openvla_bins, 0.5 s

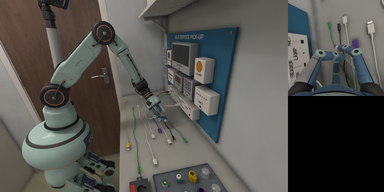R 120 131 785, 56 81 -18, -49 50 71, 18, tips 0 17 122, 9 9 147, -18 12 149. Base. Camera 539, -9 -90 -42

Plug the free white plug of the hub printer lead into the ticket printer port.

83 86 172 137 73 110 4 128 128 128 128 128 128 128 128 128 128 128 128
